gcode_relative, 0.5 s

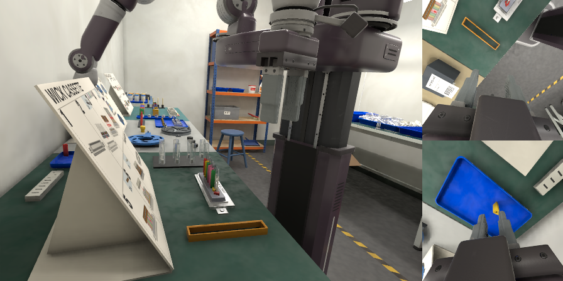R 463 -361 83, -1 0 -100, 89 46 0, 23. L 267 191 232, 0 0 -100, -100 -8 0, 50. Base. Camera 607 459 284, -58 -78 -24, -81 58 6

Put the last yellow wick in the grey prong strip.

T1 G91 G1 X3.4 Y1.0 Z-7.2
